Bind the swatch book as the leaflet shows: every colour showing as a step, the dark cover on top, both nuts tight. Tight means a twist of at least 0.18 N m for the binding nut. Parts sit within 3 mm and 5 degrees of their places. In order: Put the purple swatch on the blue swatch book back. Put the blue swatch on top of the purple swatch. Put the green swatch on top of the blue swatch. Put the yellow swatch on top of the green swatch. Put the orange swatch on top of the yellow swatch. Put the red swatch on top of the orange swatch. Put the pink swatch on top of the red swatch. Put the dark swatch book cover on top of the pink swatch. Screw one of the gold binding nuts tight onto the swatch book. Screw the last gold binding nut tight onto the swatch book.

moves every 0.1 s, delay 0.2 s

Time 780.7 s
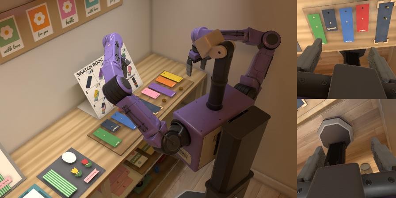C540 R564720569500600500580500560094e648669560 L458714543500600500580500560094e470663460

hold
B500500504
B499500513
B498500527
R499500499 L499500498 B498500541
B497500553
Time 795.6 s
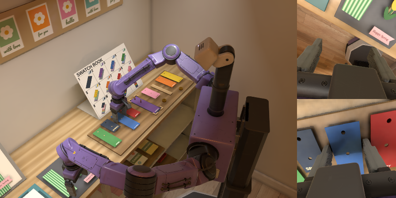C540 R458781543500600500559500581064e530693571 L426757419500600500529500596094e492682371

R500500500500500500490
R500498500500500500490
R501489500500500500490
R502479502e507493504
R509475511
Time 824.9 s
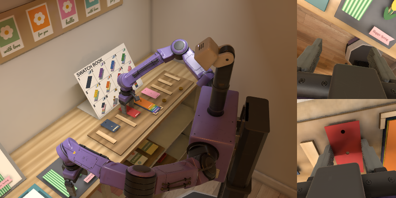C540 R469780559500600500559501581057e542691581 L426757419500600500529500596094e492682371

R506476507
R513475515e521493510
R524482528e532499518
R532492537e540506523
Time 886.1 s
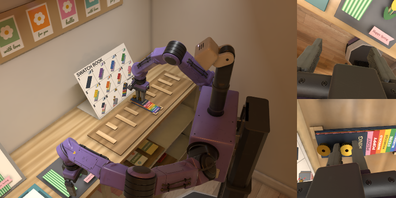C540 R488775577500600500588500452023e529665528 L426757419500600500529500596094e492683371

hold
hold
hold
R500500500500500500515
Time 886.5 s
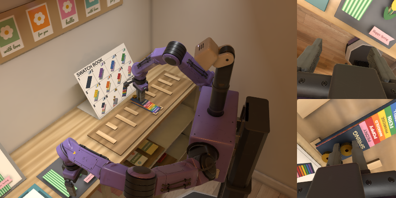C540 R488775577500600500557500418023e529665528 L426757419500600500529500596094e492683371

R500500500500500500508
hold
hold
R500500500500496500500
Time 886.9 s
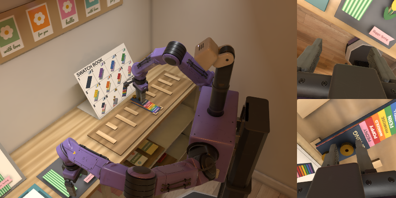C540 R488775577500600500557500418031e529666528 L426757419500600500529500596094e492683371

R500500500500475500500
R500500500500451500500
R500500500500433500500
R500500500500426500500
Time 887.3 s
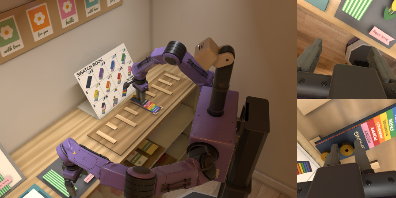C540 R488775577500600500562500422031e529665529 L426757419500600500529500596094e492683371

R500500500500424500500
R500500500500423500500
R500500500500423500500
R500499500500423500500
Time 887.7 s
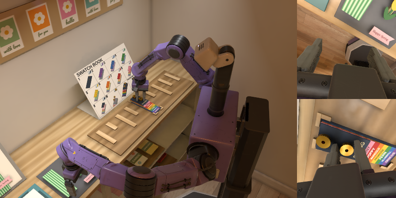C540 R488775577500600500600500503031e534662537 L426757419500600500529500596094e492683371

R501500500500423500500
R501500500500424500500
R501500500500424500500
R500500499500424500500
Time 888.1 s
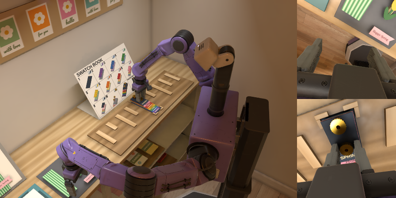C540 R488775577500600500568500573031e539661547 L426757419500600500529500596094e492683371

R500500500500423500500e520508537
R500500500500424500500
R500499501500424500500
R500499500500424500500
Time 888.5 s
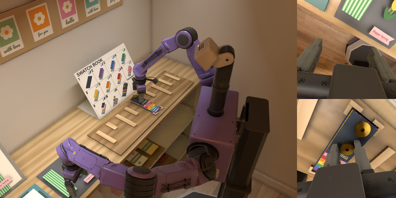C540 R488775577500600500474500596031e546662558 L426757419500600500529500596094e492683371

R500500500500424500500
R500500500500424500500
R500500500500424500500
R500500500500423501500e518526531
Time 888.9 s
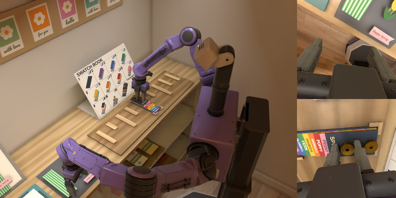C540 R488775577500600499413501550031e553667570 L426757419500600500529500596094e492683371

R500500500500423501500
R500500500500424500500
R500500500500424500500
R500500500500428500500
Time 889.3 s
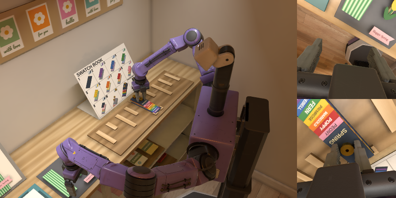C540 R488775577500600500412500453031e559675581 L426757419500600500529500596094e492683371

R500500500500448500500
R500500500500473500469
R500500500500491500500
hold
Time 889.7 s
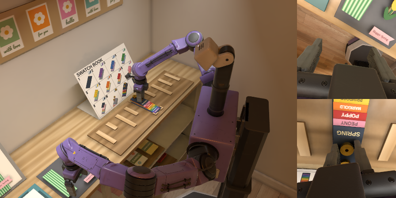C540 R488775577501600500464500407031e562682587 L426757419500600500529500596094e492683371

hold
R500500500500505500500
R500500500500525500500e499495497
R500500500500549500500
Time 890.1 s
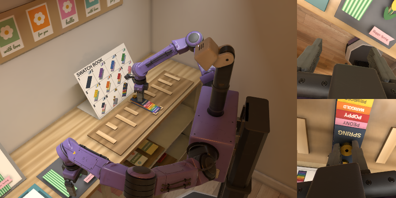C540 R488775577501600500472500404023e562683587 L426757419500600500529500596094e492683371

R500500500500568500500
R500500500500575500500
R500500500500576500500
R500500500500576500500e486476475
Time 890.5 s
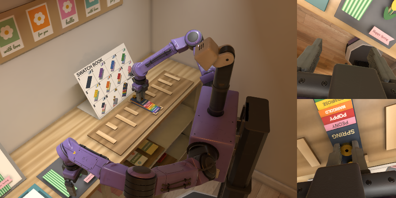C540 R488775577501600500433500425023e561680584 L426757419500600500529500596094e492683371

R500500501500577500500
R500500501500577500500
R500500501501577500500
R500500500501577499500
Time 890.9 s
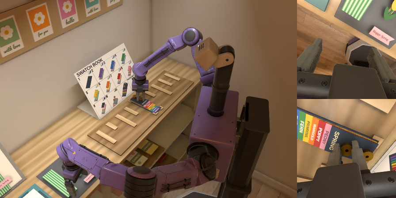C540 R488775577500600499401500517023e556671576 L426757419500600500529500596094e492683371

R500500500501577499500
R501500500500576499500
R501500500500576499500e481490468
R501500500500576499500
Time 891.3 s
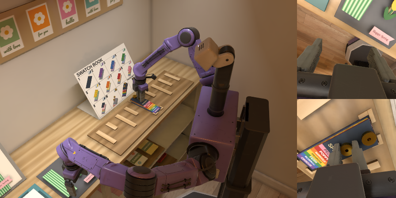C540 R488775577500600499452500588023e549664565 L426757419500600500529500596094e492683371

R501500500500576499500
R501500500500576499500
R501500500500576499500
R501500500500577499500
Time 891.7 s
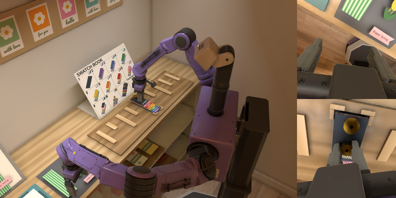C540 R488775577499600500539500592023e543661554 L426757419500600500529500596094e492683371

R501500500500577500500
R501500500500576499500
R501500500500576499500
R501500500500576499500
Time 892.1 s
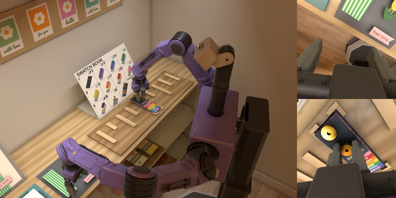C540 R488775577499600500593501538023e537661543 L426757419500600500529500596094e492683371

R500500500500577499500
R500500500501572499500
R500500500501552499500
hold
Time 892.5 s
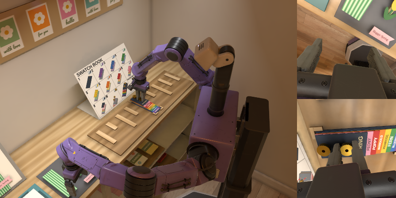C540 R488775577500600500581500442023e532663533 L426757419500600500529500596094e492683371

R500500500500509500500
hold
hold
R500500500500500500514
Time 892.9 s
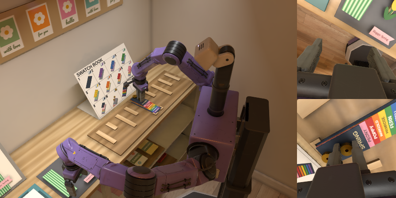C540 R488775577500600500557500418023e529665529 L426757419500600500529500596094e492683371

R500500500500500500508
hold
hold
R500500500500496500500
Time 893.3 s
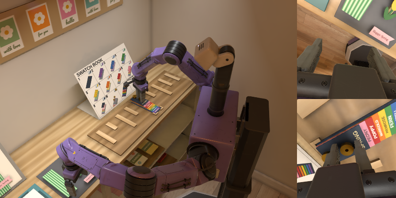C540 R488775577500600500557500418032e529665529 L426757419500600500529500596094e492683371

R500500500500475500500
R500500500500451500500
R500500500500432500500
R500500500500425500500
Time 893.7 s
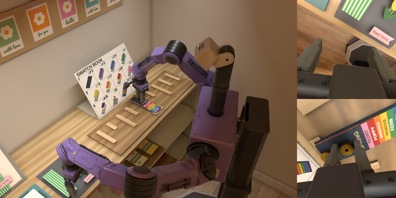C540 R488775577500600500568500426031e530665529 L426757419500600500529500596094e492683371

R500500500500424500500
R500500500500424500500
R500500500500423500500
R500500500500423500500
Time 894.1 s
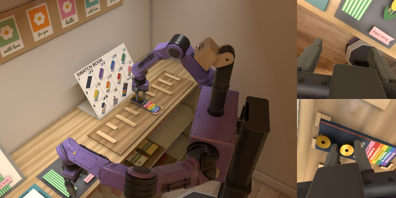C540 R488775577500600500600500503031e534662538 L426757419500600500529500596094e492683371

R500500500500423500500
R500500500500424500500
R500500500500424500500
R501500500500424500500
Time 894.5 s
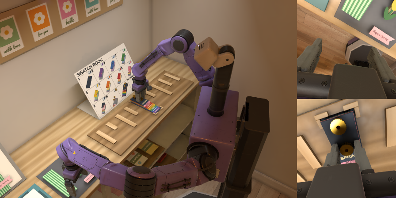C540 R488775577500600500559500581031e540661548 L426757419500600500529500596094e492683371

R500500500500424500500
R500499500500424500500
R500499500500424500500
R500499500500424500500
